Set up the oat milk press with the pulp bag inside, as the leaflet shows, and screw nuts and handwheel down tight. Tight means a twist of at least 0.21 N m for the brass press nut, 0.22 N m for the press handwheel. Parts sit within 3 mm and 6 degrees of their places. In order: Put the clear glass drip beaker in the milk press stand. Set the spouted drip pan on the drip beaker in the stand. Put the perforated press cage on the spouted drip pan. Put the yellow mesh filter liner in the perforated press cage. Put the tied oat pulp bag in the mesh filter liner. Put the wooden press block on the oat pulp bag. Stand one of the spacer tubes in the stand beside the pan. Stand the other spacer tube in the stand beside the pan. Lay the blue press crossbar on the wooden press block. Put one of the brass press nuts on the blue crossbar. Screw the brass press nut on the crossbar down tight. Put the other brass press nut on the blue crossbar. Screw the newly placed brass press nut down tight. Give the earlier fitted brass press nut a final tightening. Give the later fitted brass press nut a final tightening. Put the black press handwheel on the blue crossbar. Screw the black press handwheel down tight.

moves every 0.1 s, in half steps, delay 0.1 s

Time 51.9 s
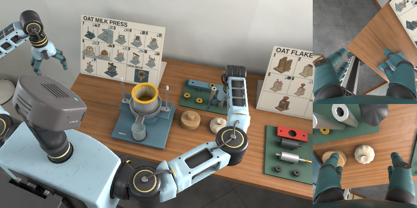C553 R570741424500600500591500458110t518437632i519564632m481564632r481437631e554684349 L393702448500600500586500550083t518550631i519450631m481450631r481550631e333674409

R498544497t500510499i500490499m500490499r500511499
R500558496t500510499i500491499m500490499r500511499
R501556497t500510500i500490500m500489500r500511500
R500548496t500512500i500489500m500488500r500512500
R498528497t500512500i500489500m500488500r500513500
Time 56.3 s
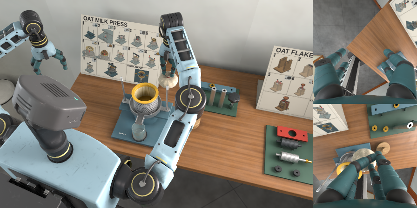C553 R506703451500600499591499458000t518519626i519531641m481516641r481481641e522667378 L393702448500600500586500550083t518550631i519450631m481450631r481550631e333674409

R380506453t500510492i500495499m500475493r500526493e502494496
R414514433t500509492m500475492r500527492e531500486
R452514429i500493499m500473492r500531490
R479510443i500491499r500532490
Ri500490499m500472491r500532489
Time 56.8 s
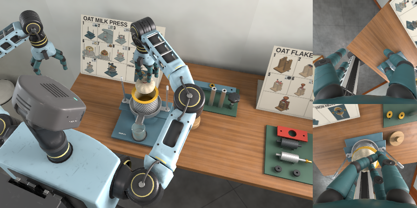C553 R488705441501600500591499458000t518521624i519532640m481517641r481483641e526666376 L393701448500600500587500550083t518550631i519450631m481450631r481550631e333674409

Ri500488498m500471491r500533489
Ri500491499m500470490
Ri500491499m500469490r500534488
Rt500507495i500491499m500468489r500535488
R501498495t500502499i500499499r500532489
Rt500489502i500511497
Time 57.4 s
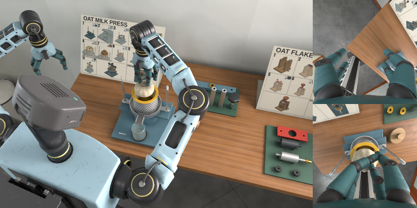C553 R488706439500600500591500458000t518521624i519531639m481517641r481484641e527667375 L393702448500600500586500550083t518550631i519450631m481450631r481550631e333675409

Rt500486503i500521498
Rt500470514i500520498
Rt500470513i500519497
Rt500470510i500517495
Rt500468504i500515495
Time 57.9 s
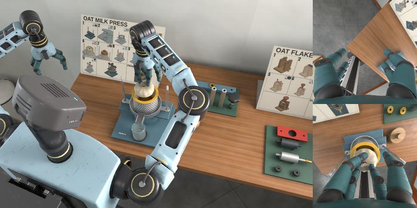C553 R488706439500600500591500458048t518490637i519554636m481517641r481483641e527667375 L393702448500600500586500550083t518550631i519450631m481450631r481550631e333675409

Rt500468501i500514495
Rt500472498i500512495
Rt500478496i500510495
Rt500482495
Ri500504498
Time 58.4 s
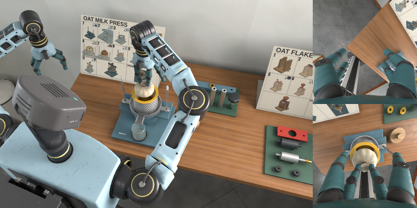C553 R488706439500600500591500458109t518447637i519573629m481517641r481483641e527667375 L393702448500600500586500550083t518550631i519450631m481450631r481550631e333675409

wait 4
R502498496
hold
hold
R501508495
R500522493
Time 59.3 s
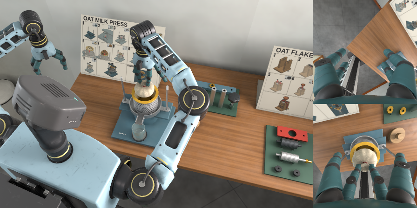C553 R488706439500600500591500458112t518439634i519576628m481517641r481483641e527667375 L393702448500600500586500550083t518550631i519450631m481450631r481550631e333675409

R501544495
R502560496
R502572496
R502576496
R500576496
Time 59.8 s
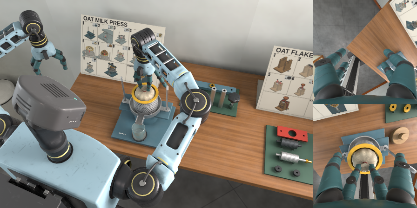C553 R488716439500600500591499458112t518439634i519576628m481517641r481483641e530672375 L393702448500600500586500550083t518550631i519450631m481450631r481550631e333675409

R501570495
R500556496
R502536496
R501518497
hold
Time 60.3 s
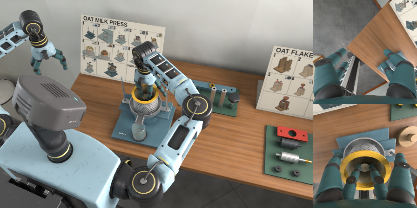C553 R488729439500600500591500458112t518438634i519576628m481517641r481483641e531677375 L393702448500600500586500550083t518550631i519450631m481450631r481550631e333675409

hold
Rt500485492i500506496m500492498r500508498
Rm500507500r500493500
Rt500484491
Rt500490494i500504497m500507500r500493500
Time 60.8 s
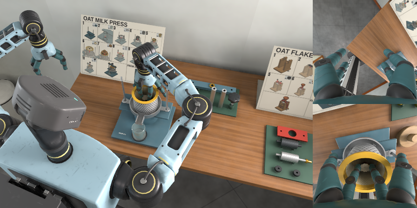C553 R488729439500600500591500458112t518426628i519580625m481520640r481481640e531678375 L393702448500600500586500550083t518550631i519450631m481450631r481550631e333675409

Rm500507499r500493500
Ri500501499m500507499r500493499
Ri500499500m500507499r500493499
Ri500498501m500507499r500493499
Ri500498501m500507499r500493499
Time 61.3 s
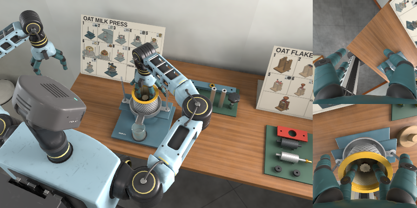C553 R488729439500600500591500458112t518418623i519582623m481529640r481471640e531678375 L393702448500600500586500550083t518550631i519450631m481450631r481550631e333675409

Ri500498501m500506498r500494498
Rm500506498r500494498
hold
Rm500506498r500494498
Rm500506498r500494498
R501494497
R502480496m500506498r500494498
R501460497
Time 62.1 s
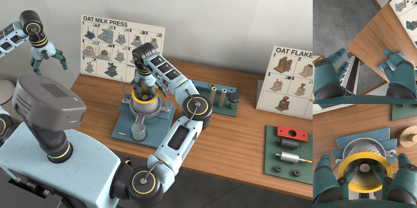C553 R488729439500600500591500458112t518418623i519579625m481525636r481476636e531677375 L393702448500600500586500550083t518550631i519450631m481450631r481550631e333675409

R502438496m500506498r500494498
R501432497m500506498r500494498
R501438497m500503498r500495498
R501456497m500499498r500500498
Rm500496498r500503498
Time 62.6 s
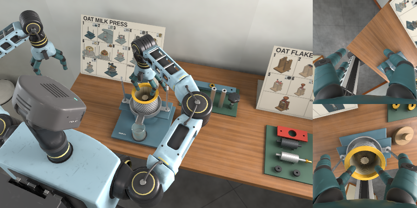C553 R488718439500600500591500458112t518418623i519579625m481533633r481467633e530672375 L393702448500600500586500550083t518550631i519450631m481450631r481550631e333675409

Rr500504498
Rm500497499r500503499
hold
Rt500501501i500499501m500502501r500497501
Rt500506503i500495503m500513503r500487503
Rt500511506i500491505m500527502r500474502
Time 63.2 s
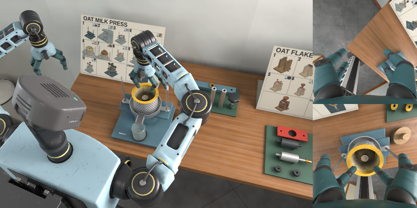C553 R488716439500600500591500458112t518418624i519579625m481530632r481470632e529672375 L393702448500600500586500550083t518550631i519450631m481450631r481550631e333675409

Rt500514506i500488505m500532499r500468499
Ri500490504m500526497r500474497
Rt500506502r500484497
hold
hold
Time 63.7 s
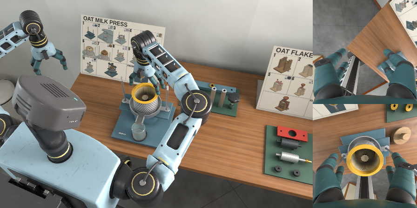C553 R488716439500600500591500458112t518433630i519567631m481564631r481436631e529672375 L393702448500600500586500550083t518550631i519450631m481450631r481550631e333675409

R501484497t500502501i500496501m500498500r500502500
R502464499500502500500t500513501i500487501m500488500r500512500
R503432501500506500500i500487500
R509410499500508500500t500511500i500489500m500489500r500511500
R527408498500512500500t500510499i500490499m500489499r500510499
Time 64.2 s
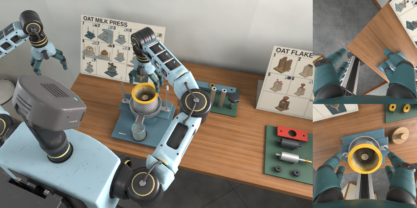C553 R489709439500600500590500456093t518446632i519555632m481555631r481445632e528668375 L393702448500600500586500550083t518550631i519450631m481450631r481550631e333675409

R550426493500514500500t500510500i500489500m500489500r500511500e504460484
R583464487500518500500t500511500i500489500m500489500r500511500e531472470
R612500483500520500500t500512500i500488500m500488500r500512500e553490456
R627540481500520500500t500511500i500489500m500488500r500511500
R630572482500520500500t500511500i500489500m500488500r500511500
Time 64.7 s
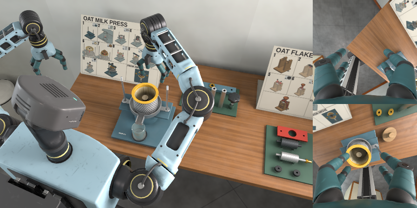C553 R502699438500600500584500447062t518462631i519540631m481540631r481460631e534663369 L393702448500600500586500550083t518550631i519450631m481450631r481550631e333674409

R621600483500520500500t500512500i500488500m500488500r500512500
R609618483502520499500t500510500i500488500m500489500r500512500
R596630477502520499500i500494500m500495500r500506500
R585634470502518499500i500495500m500495500r500506500
R573632462500514500500t500506498i500492498m500492498r500508498
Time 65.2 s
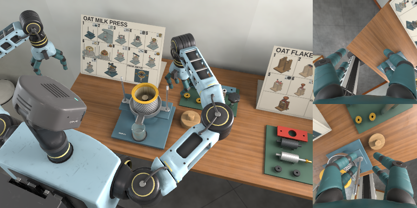C553 R526721435500600500576500435034t518476631i519526632m481526631r481474631e547674359 L393702448500600500586500550083t518550631i519450631m481450631r481550631e333675409

R561624463500512500500t500501500i500498500m500498500r500503500
R544598468
R528570476500506500500
R514538484t500499500i500501500r500499500
hold
